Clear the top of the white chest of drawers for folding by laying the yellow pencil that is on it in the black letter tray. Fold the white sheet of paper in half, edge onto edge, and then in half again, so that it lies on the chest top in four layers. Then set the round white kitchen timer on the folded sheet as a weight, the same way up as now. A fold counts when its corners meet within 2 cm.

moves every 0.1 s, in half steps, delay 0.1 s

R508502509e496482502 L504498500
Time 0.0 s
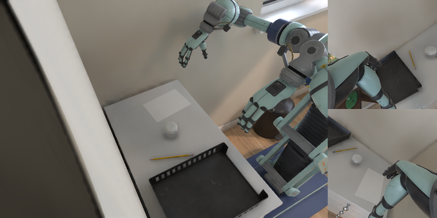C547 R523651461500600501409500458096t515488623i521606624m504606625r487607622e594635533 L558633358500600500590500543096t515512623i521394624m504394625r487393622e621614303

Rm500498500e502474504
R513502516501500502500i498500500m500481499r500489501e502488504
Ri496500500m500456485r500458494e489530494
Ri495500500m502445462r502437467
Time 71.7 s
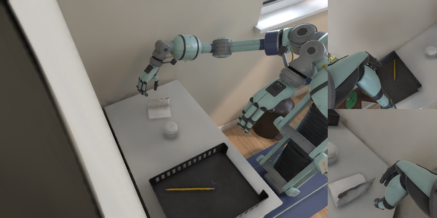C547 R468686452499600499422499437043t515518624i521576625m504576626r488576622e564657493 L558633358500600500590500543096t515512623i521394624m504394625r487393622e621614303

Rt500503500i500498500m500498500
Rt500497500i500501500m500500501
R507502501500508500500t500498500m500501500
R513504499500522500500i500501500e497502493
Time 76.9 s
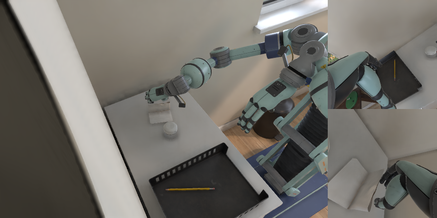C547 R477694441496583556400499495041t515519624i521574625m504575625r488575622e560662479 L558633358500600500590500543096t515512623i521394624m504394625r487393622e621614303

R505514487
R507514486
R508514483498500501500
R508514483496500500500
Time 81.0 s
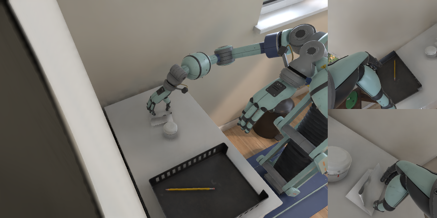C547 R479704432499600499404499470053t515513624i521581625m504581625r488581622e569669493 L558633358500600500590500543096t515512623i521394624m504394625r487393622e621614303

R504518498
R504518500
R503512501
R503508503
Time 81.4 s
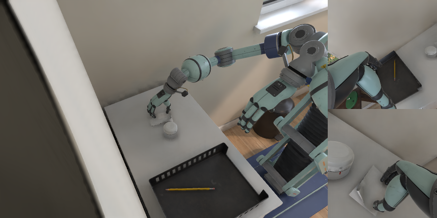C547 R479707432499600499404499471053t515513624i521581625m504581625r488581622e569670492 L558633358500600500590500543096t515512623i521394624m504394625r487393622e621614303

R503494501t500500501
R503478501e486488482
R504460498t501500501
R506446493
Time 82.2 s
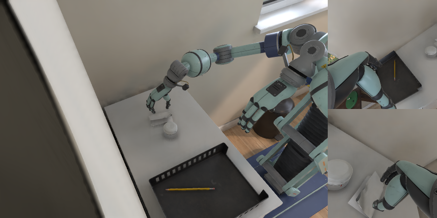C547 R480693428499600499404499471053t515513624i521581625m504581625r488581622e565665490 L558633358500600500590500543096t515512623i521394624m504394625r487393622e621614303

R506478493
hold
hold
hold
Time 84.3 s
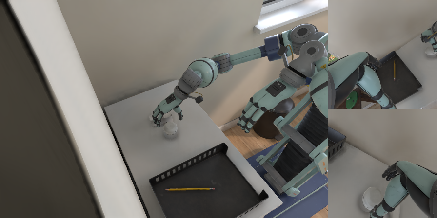C547 R490686402499600499404499474088t515495624i521598625m504598625r488599622e561666474 L558633358500600500590500543096t515512623i521394624m504394625r487393622e621614303

hold
R503516501
R503536501
R502548499e504514485
R502550499e504514485
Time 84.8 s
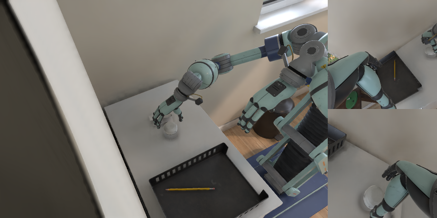C547 R490691402499600499403499474088t515495624i521598625m504598625r488599622e562668475 L558633358500600500590500543096t515512623i521394624m504394625r487393622e621614303

R502548499
R504548498
R504538500
R503526501
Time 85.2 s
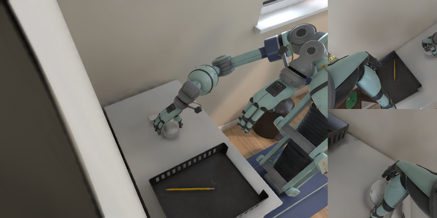C547 R490702401499600499404499474088t515495624i521598625m504598625r488599622e564672475 L558633358500600500590500543096t515512623i521394624m504394625r487393622e621614303

R503514501
hold
hold
hold
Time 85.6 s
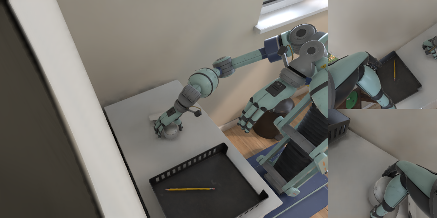C547 R490705401499600499404499474088t515495624i521598625m504598625r488599622e564673475 L558633358500600500590500543096t515512623i521394624m504394625r487393622e621614303

Rt500505500i500495500m500496500r500498500
Rt500507500i500494500m500495500r500496500
Rt500507500i500494500m500495500
Rt500506500i500494500m500495500r500496500
Rt500506500i500494500m500495500r500496500
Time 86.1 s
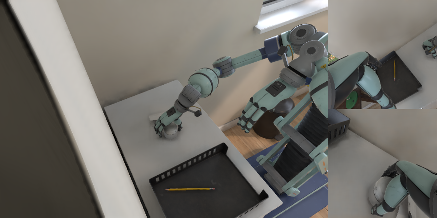C547 R490705401499600499404499474073t515503624i521591625m504592625r488595622e564673475 L558633358500600500590500543096t515512623i521394624m504394625r487393622e621614303

Rt500506500i500494500m500495500r500496500
Rt500506500i500494500m500495500r500496500
Rt500500501i500494500m500495500r500496500
Rt500498500i500494500m500495500r500496500
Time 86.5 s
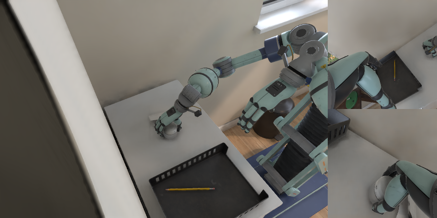C547 R490705401499600499404499474061t515509624i521583625m504586625r488590622e564673475 L558633358500600500590500543096t515512623i521394624m504394625r487393622e621614303

Ri500495500m500495500r500496500
Ri500500501m500495500r500495500
Ri500501500m500495500r500495500
Rm500495500r500495500
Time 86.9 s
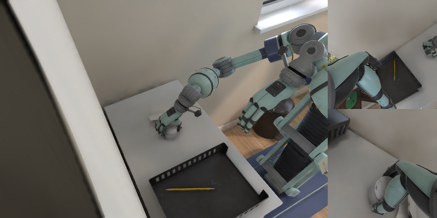C547 R490705401499600499404499474060t515506624i521581626m504580625r488584622e564673475 L558633358500600500590500543096t515512623i521394624m504394625r487393622e621614303

Rt500505501i500497500m500499500r500494500
Rt500512500i500494499m500499499r500493500
Rt501517499i500491499m500498499
Rt500515499m500496499
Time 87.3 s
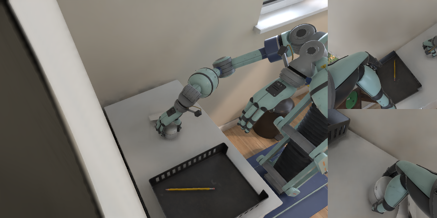C547 R490705401499600499404499474056t515509624i521579625m504581625r488576622e564673475 L558633358500600500590500543096t515512623i521394624m504394625r487393622e621614303

Rt500515499i500491499m501493499r500497500
hold
hold
R504478500i499491499m500493499
R504458500
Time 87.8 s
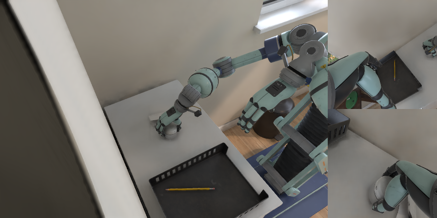C547 R490704401499600499403499474055t515509625i521578625m504580625r488574622e564673475 L558633358500600500590500543096t515512623i521394624m504394625r487393622e621614303

R503446501
R502444506r500498499
R496446517
R488456533
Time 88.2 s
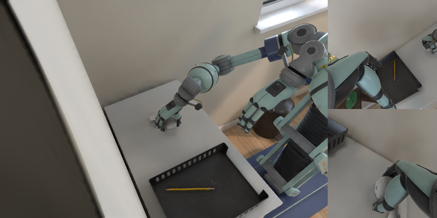C547 R489691403499600499404499474055t515509625i521578625m504580625r487573621e562668475 L558633358500600500590500543096t515512623i521394624m504394625r487393622e621614303

R478472555
R469484570
R474492561
R483492542
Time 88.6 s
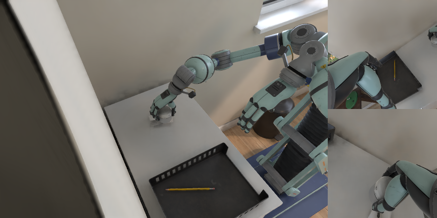C547 R483689415499600499404499474055t515509625i521578625m504580625r487573621e563665482 L558633358500600500590500543096t515512623i521394624m504394625r487393622e621614303

R494494520
hold
hold
hold
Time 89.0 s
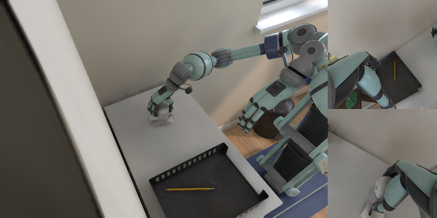C547 R482688417499600499404499474055t515509625i521578625m504580625r487573621e563665483 L558633358500600500590500543096t515512623i521394624m504394625r487393622e621614303

R493504518
R484512533e495494493
R481518537
R483520531
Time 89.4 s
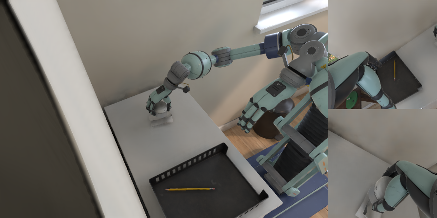C547 R478691422499600499404499474055t515509625i521578625m504580625r487573621e563664485 L558633358500600500590500543096t515512623i521394624m504394625r487393622e621614303

R491524519
R501526506
R504528498
R505524496
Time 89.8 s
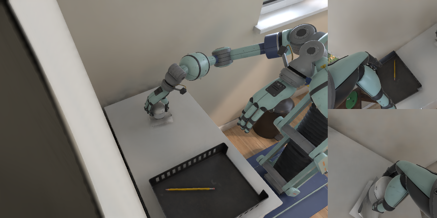C547 R477697425499600499404499474055t515509625i521578625m504580625r487573621e564666486 L558633358500600500590500543096t515512623i521394624m504394625r487393622e621614303

R507522497
R506520498
R506518498
R506514498
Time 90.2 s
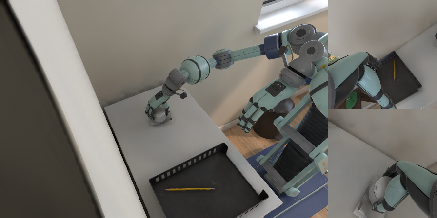C547 R477703424499600499404499474055t515509625i521578625m504580625r487573621e565669486 L558633358500600500590500543096t515512623i521394624m504394625r487393622e621614303

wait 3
R503498503t500508500i500496500m500497500r500499500
Rt500501500i500499500m500499500r500499500
Rt500499500i500501500m500501500r500501500
hold
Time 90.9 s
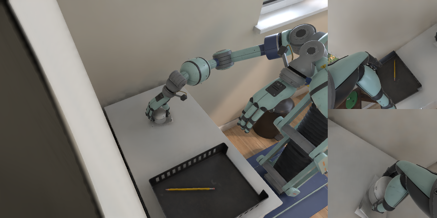C547 R477704424499600499404499474057t515507625i521579625m504580626r487573621e565669485 L558633358500600500590500543096t515512623i521394624m504394625r487393622e621614303

Rt500499500i500501500m500501500r500502500
Ri500501500m500501500r500502500
Rt500495500i500505500m500505500r500506500
Rt500493500i500510500m500510500r500512500
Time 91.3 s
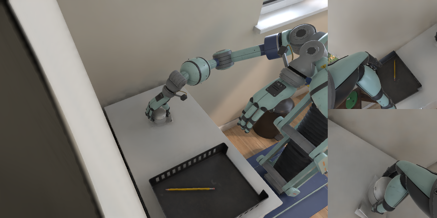C547 R477704424499600499404499474061t515505625i521581625m504582626r487577621e565669485 L558633358500600500590500543096t515512623i521394624m504394625r487393622e621614303

Rt500491500i500513500m500512500r500518500
Rt500491500i500513500m500512500r500517500
Rr500512500
Rt500498500
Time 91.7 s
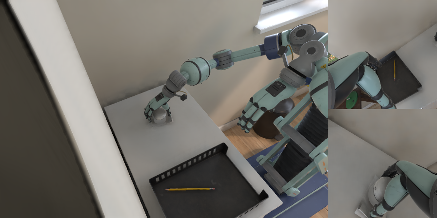C547 R477704424499600499404499474088t515494625i521597625m504597626r487597622e565669485 L558633358500600500590500543096t515512623i521394624m504394625r487393622e621614303

Rt500501500
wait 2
R503478501
R503458501
R503446501
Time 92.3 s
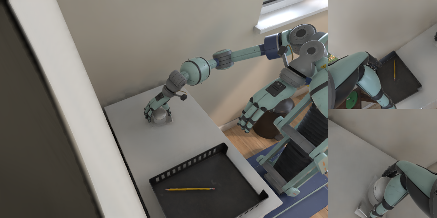C547 R477701423499600499404499474088t515495625i521598625m504598626r487599622e565668485 L558633358500600500590500543096t515512623i521394624m504394625r487393622e621614303

R505442502
R503440503
R503440503
R517440504
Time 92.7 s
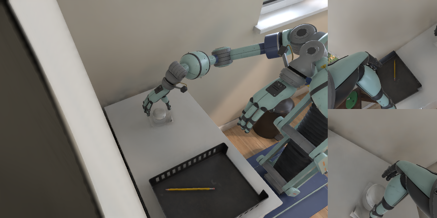C547 R477689424499600499403499474088t515495625i521598625m504598626r487599622e563663485 L558633358500600500590500543096t515512623i521394624m504394625r487393622e621614303

R531438506
R548436514e495478509
R558436518
R562440521
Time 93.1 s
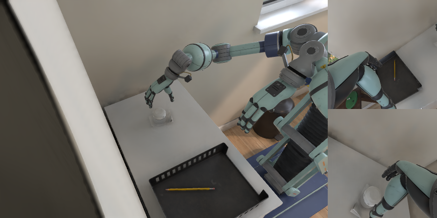C547 R485675425499600499404499474088t515495625i521598625m504598626r487599622e563659491 L558633358500600500590500543096t515512623i521394624m504394625r487393622e621614303

R560446518
R547460512
R534474507
R518486505
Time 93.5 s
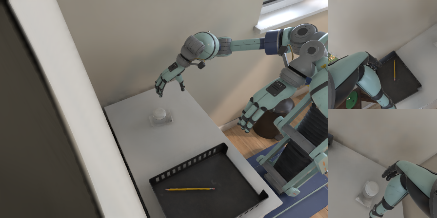C547 R496665428499600499403498474088t515495625i521598625m504598626r487599622e565656496 L558633358500600500590500543096t515512623i521394624m504394625r487393622e621614303

hold
hold
hold
hold
